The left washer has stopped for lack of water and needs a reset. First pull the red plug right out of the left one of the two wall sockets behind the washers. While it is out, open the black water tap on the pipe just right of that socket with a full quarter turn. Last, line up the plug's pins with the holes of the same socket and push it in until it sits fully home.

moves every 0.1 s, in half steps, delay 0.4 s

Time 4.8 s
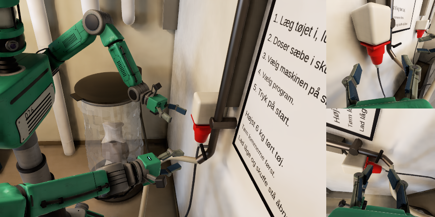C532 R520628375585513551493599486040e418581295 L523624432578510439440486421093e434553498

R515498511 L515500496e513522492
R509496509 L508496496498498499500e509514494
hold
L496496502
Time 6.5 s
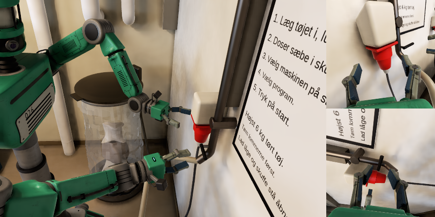C532 R526629378592500540500600500040e427586302 L529625430587500451451500413093e436559487

L552496466
L547494470e523552489
L540494475e523552502
R496496505 L528496485502500501500e519542501
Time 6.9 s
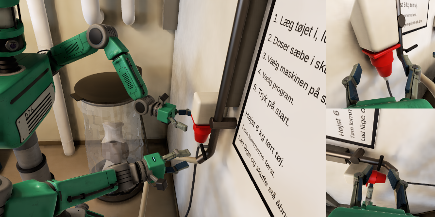C532 R526629378592500540500600500040e427586301 L537625425587500451451500413093e439564488

L516496495e511528495
hold
L497496500
L496496502
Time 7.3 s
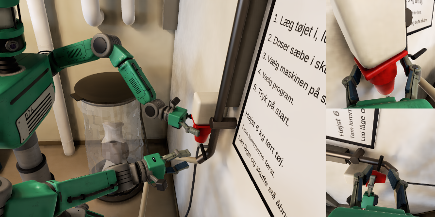C532 R526629378592500540500600500040e427586301 L547625418587500451451500413093e443573486

hold
L498496503498500499460
L498496503498500499460
L498496503500500500460
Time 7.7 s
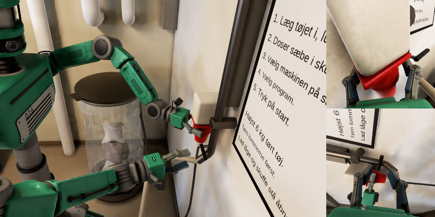C532 R526629378592500540500600500040e427586302 L549625417587501451451500413093e444575486

hold
L496496502501500498460
L496496502500500500460
L496496502500500500490
L496496502500500500490
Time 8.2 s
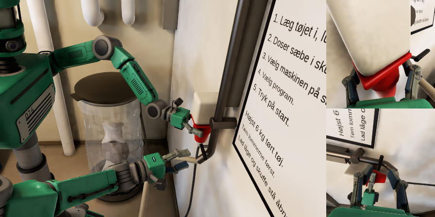C532 R526629378592500540500600500040e427586302 L549625417587500451451500413092e444576486

L496496502500500500490
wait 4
R505496504 L498506503
R514494508 L498516503
R528494513 L498530503
R540496516 L498546503
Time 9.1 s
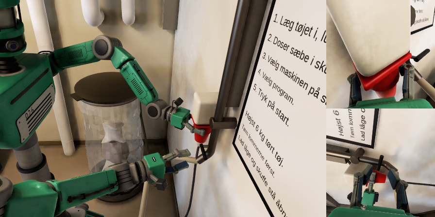C532 R526629378592500540500600500040e427586302 L549625417587500451451500413070e444576486

R548500520500500500500 L498562503
R552502520 L498576503
R546500518 L500546503
R527492517 L496512505500500497500
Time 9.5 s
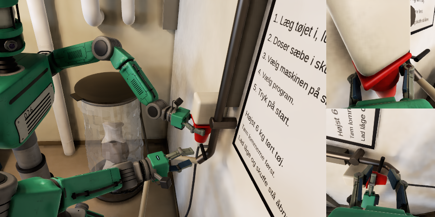C532 R529628379592500540500600500040e429586304 L549625417587500451451500413070e445577485

R511488513 L489500502
R506492509
R504496505
hold
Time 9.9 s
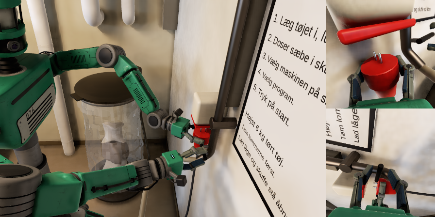C532 R540630383592500540499600500040e435587310 L550637418587501451451500413070e447584485

hold
hold
hold
hold
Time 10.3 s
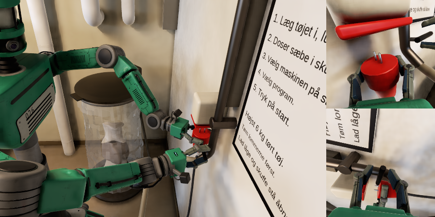C532 R542629384592500540500600500040e437588312 L549638418587500451451500413070e447585484

hold
L495494504
hold
hold
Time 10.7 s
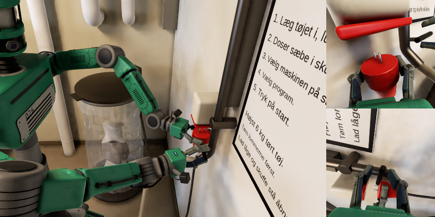C532 R542629384592500540500600500040e437587312 L549638417587500451451500413070e447585484

hold
hold
R498496503500500500460
hold
hold
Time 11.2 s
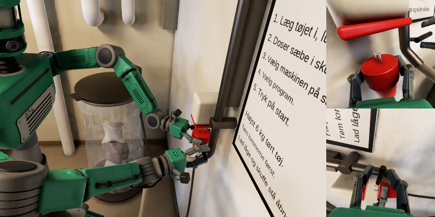C532 R542629384592500540500600500040e437587312 L549638418587500451451500413070e447584485

hold
hold
hold
R496494502498500499500 L496494502
R496492502492500497500
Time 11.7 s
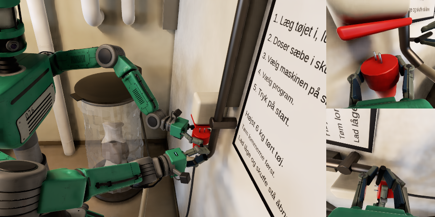C532 R542629384592500540500600500012e437588313 L549638418587500451451500413070e447584485

R496488502482500497500
R495484504472500497500
R495480504465500494500
R494478505462500495500
R494476508461500496500
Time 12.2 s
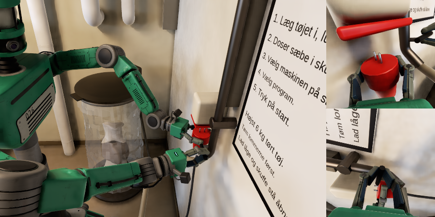C532 R542629384592500540500600498012e437587313 L549637418587500451451500413070e447584484

R494476508462500495500
R493476510462500495500
R495476511462498495500
R493476513462498495500
